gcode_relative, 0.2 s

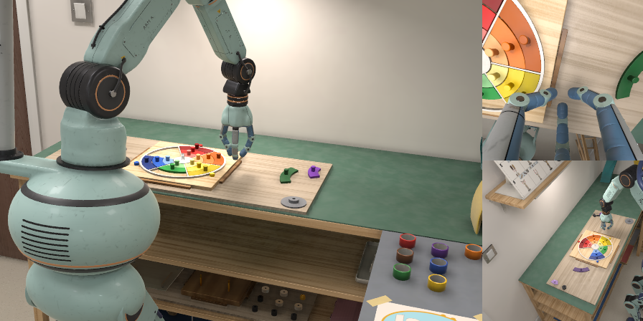R 410 -191 81, 0 1 -100, -28 -96 -1, 21, tips 0 -19 146, 16 9 147, -16 9 147. Base. Camera -1238 -747 734, 89 29 -36, 32 -95 2

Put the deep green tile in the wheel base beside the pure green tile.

G91 G1 X18.8 Y-52.5 Z-1.8 A0.1 B0.3 C4.4 S20.4
